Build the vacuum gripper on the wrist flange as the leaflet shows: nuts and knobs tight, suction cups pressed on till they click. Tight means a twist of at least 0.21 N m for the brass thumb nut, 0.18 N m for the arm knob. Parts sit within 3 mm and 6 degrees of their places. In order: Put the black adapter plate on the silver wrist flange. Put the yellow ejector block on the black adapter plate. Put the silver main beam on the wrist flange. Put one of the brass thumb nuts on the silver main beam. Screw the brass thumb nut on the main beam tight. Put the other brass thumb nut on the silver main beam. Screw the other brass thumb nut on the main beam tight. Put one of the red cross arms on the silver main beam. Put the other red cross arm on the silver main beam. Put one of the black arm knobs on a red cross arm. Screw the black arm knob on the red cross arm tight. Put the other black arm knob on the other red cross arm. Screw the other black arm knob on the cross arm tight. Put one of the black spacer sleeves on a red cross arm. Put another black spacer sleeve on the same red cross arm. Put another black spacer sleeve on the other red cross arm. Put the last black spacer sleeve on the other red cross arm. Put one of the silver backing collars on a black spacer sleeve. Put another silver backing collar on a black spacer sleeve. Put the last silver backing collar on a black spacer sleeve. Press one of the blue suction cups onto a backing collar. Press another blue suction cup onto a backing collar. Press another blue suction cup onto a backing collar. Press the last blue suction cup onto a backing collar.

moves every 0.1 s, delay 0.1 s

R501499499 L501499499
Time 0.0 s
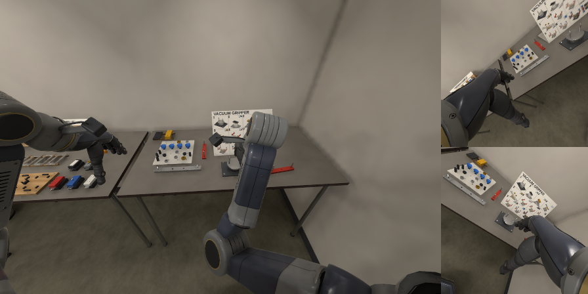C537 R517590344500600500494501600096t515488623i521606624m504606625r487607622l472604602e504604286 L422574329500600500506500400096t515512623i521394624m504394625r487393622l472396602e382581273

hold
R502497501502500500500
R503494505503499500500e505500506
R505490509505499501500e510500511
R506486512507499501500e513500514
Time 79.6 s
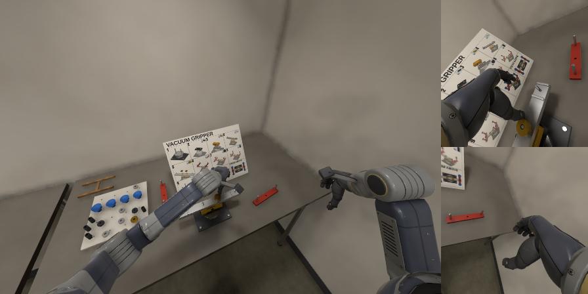C537 R591608326500600499533501594072t515503624i521591625m504590625r487591621l472591609e602616255 L504637359505598517469518407078t513494626i524401626m506401625r490460566l479460559e429618286

L492501486t503515497
L488501491t498514497
L485501496t495511497e492501495
L487500502500499500500t494505499
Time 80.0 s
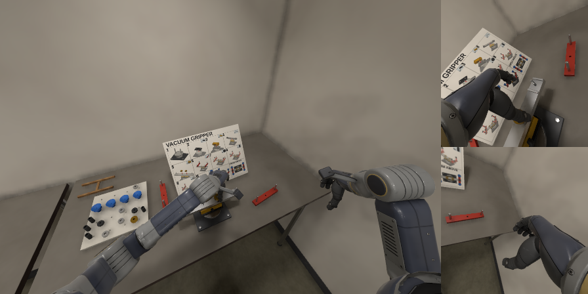C537 R591608326500600499533500594072t515503624i521591625m504590625r487591621l472591609e602616255 L501637355505598517470518406091t522507624i524401626m506401625r490460566l479460559e428621283

L489499507t494501500
L493499510t495498500
L496498512t495494501
L501499512t496490502
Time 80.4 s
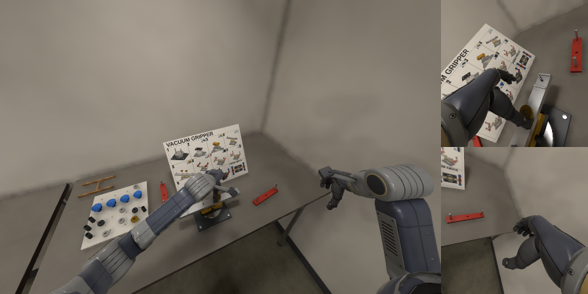C537 R591608326500600499533500594072t515503624i521591625m504590625r487591621l472591609e602616255 L497638357505599517471517406096t517517622i524401626m506401625r490460566l479460559e426620283

L506499511500499500500t499488503
L511499507t503489503
L514499501t506491503
L514499495t508493502
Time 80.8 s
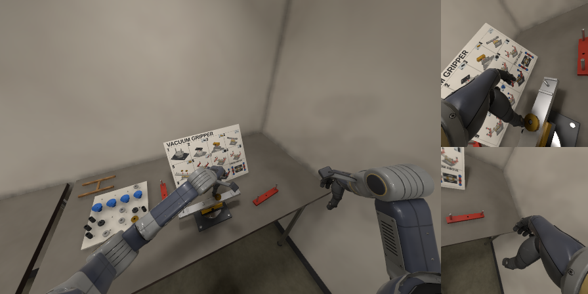C537 R591608326500600499533500594072t515503624i521591625m504590625r487591621l472591609e603616255 L499638362504599516471517406091t508507623i524401626m506401625r490460566l479460559e428618286

L512499489501499499500t510498501
L509500485t510503500
L504500485500499500500t509508500
L498501486t506511499
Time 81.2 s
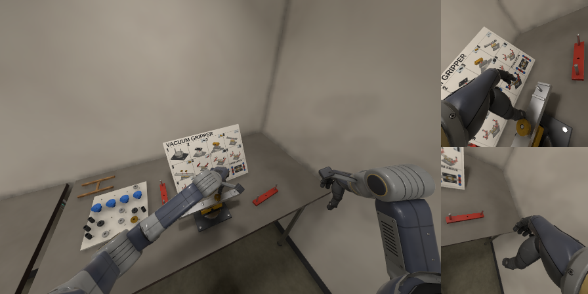C537 R591608326500600499533501594072t515503624i521591625m504590625r487591621l472591609e602616255 L503637359504598517472518406079t515495626i524401626m506401625r490460566l479460559e430618286

L493501487499499500500t501513498
L488500491t497511498
L486500495500499500500t494509498e491502494
L485501501t492506498
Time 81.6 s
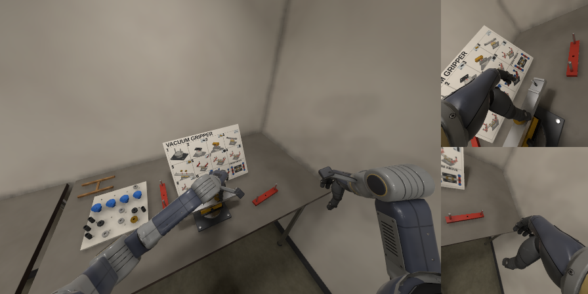C537 R591608326500600499533500594072t515503624i521591625m504590625r487591621l472591609e602616255 L501637355504598517473517405089t524505625i524401626m506401625r490460566l479460559e428621283

L487501507t491502499
L491500511t490498500
L495498513t491494501
L501498513501499500500t494491502
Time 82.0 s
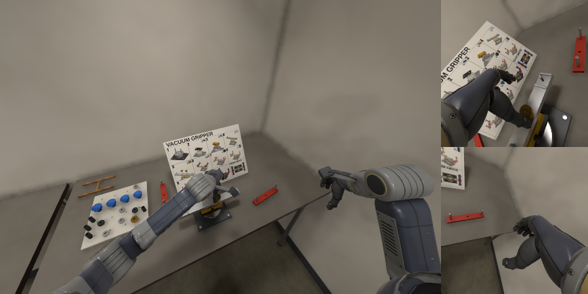C537 R591608326500600499533500594072t515503624i521591625m504590625r487591621l472591609e602616256 L497638357504599517474517405096t517515622i524401626m506401625r490460566l479460559e426620283

L506499510t498490503
L511500506t502490503
L513500502t505491503
L513499496500499499500t508493502
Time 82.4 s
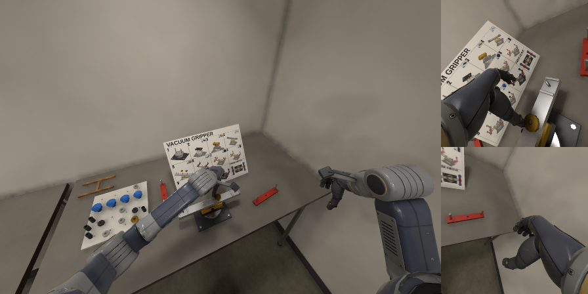C537 R591608326500600499533501594072t515503624i521591625m504590625r487591621l472591609e603616255 L498638362503598517475517405092t507508623i524401626m506401625r490460566l479460559e428618286

L512499491t510497501
L510499487t511502500
L505500485t509507499
L499500484t506510499
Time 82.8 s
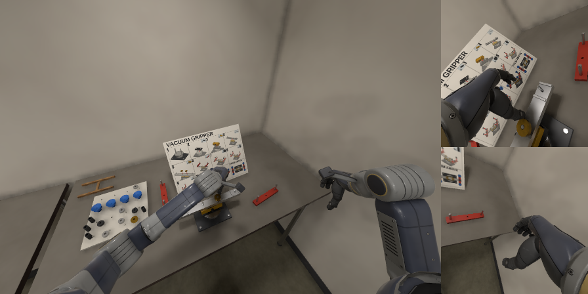C537 R591608326500600499533501594072t515503624i521591625m504590625r487591621l472591609e602616255 L503638360504598517475518405079t514495626i524401626m506401625r490460566l479460559e430618286

L493501486t502513498
L488500490t498513498
L487500494t494512497
L491500498t493508498
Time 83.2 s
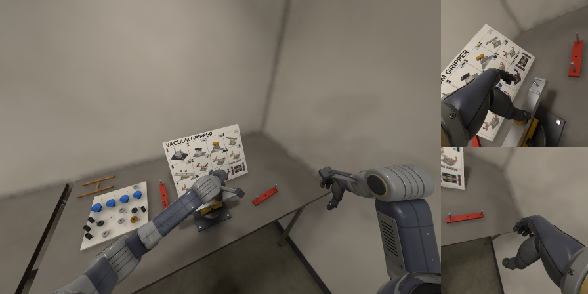C537 R591608326500600499533500594072t515503624i521591625m504590625r487591621l472591609e602616255 L501638355504598517476518405088t523504625i524401626m506401625r490460566l479460559e428621283

Lt491504499e497497501
Lt492499500
Lt495497501
L498499499t497495501
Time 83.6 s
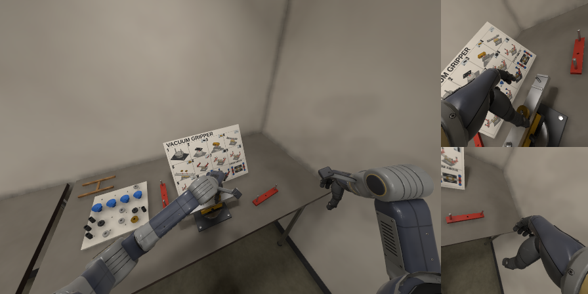C537 R591608326500600499533500594072t515503624i521591625m504590625r487591621l472591609e602616255 L499638355504598517476517405096t515513623i524401626m506401625r490460566l479460559e427621282

L495499502t498494501
L491500506t499493501
L492500510t498493502
L496499512t498491502
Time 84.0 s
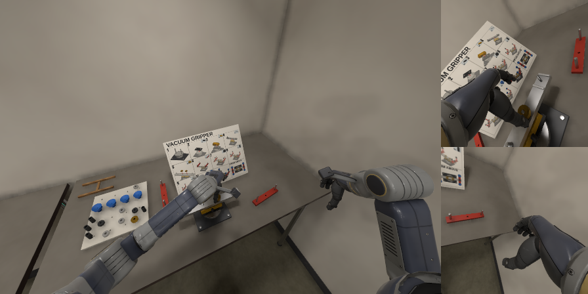C537 R591608326500600499533500594072t515503624i521591625m504590625r487591621l472591609e602616255 L497638356504599517476517405096t514512622i524401626m506401625r490460566l479460559e427621282

L502499513t500489503
L507499511t503488503
L511499506t506489503
L514499501t507492502
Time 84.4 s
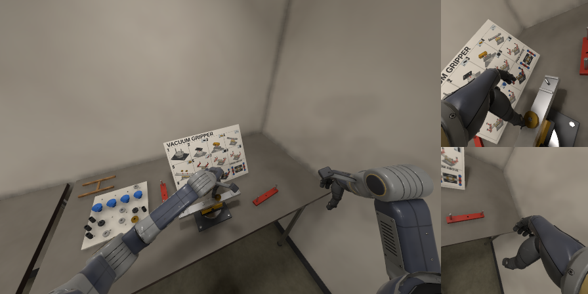C537 R591608326500600499533500594072t515503624i521591625m504590625r487591621l472591609e603616255 L498638361503599517476517405090t508507624i524401626m506401625r490460566l479460559e428619285

L514500496t508496501
L512500491t508501500
L507500488t505504500
L503500486t503506499
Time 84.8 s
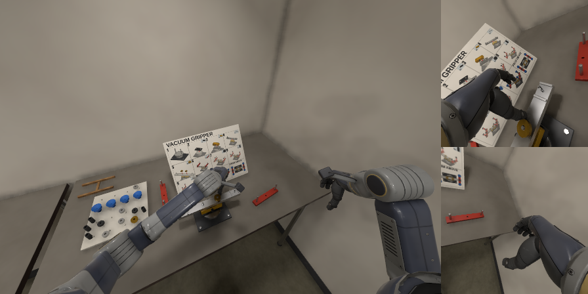C537 R591608326500600499533501594072t515503624i521591625m504590625r487591621l472591609e602616255 L502638360504598517476517405081t516497626i524401626m506401625r490460566l479460559e430618286

L498501485t502509499
L492500488t498507499e494504494
L488500490t496508498
L485499495t495505499
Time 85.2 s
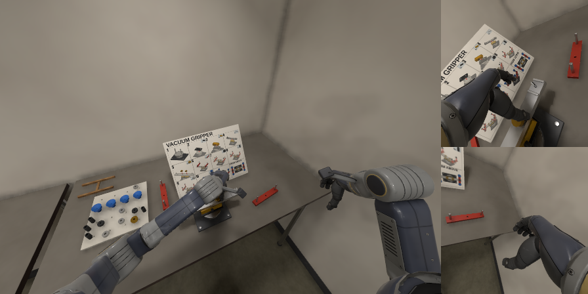C537 R591608326500600499533501594072t515503624i521591625m504590625r487591621l472591609e602616255 L502639355504598517476518405087t520503625i524401626m506401625r490460566l479460559e429620284

L485499501t494503499
L486500507t494500499
L490500511t495498500
L494499514t495495501
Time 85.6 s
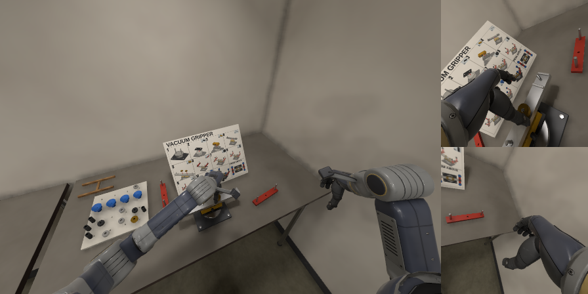C537 R591608326500600499533500594072t515503624i521591625m504590625r487591621l472591609e602616255 L497638355504598517476517405096t517512623i524401626m506401625r490460566l479460559e426621281

L502499513t498494501
L507499512t500492502
L512499508t503493502
L515499503t505495502
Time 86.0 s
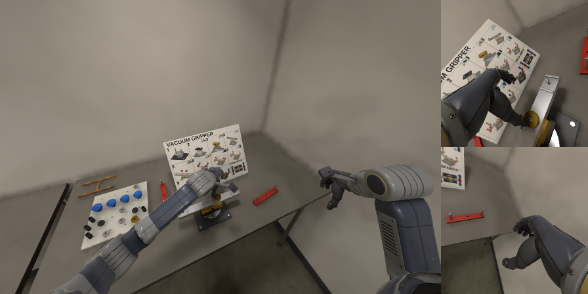C537 R591608326500600499533500594072t515503624i521591625m504590625r487591621l472591609e603616255 L497639361504599517476517405092t509508623i524401626m506401625r490460566l479460559e427619285

L515500496t507496502
L514500490t509499501
L509499485500499500500t509503500
L504499483t505505499e499502496
